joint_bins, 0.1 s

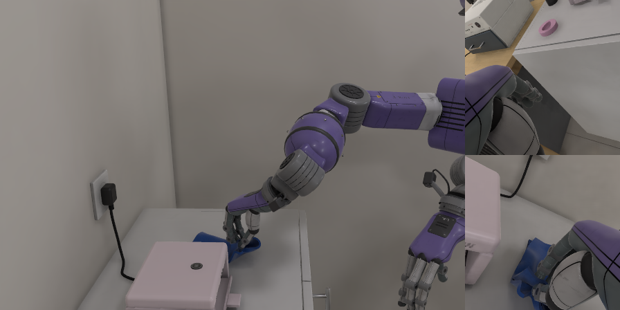R joints -42 145 62 67 62 -87 107, 674 -368 848, 4 -16 -99, 30 -94 16, 0, tips 16 44 122, 21 58 125, 4 58 124, -12 55 122. L joints 88 8 -47 108 18 -112 53, 548 -15 848, 0 0 -100, -100 0 0, 96, tips 15 12 123, 21 -106 124, 4 -106 125, -13 -107 122. Torso joints 278. Camera 1283 388 1354, -59 -75 -30, -78 63 -4

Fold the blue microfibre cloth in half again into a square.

128 126 128 120 129 135 119 0 128 128 128 128 128 128 128 128 128 128 128 128 128 128 128 128 128 128 128 255 128 128 128 128 128 128 128 128 128 128 128 128 128
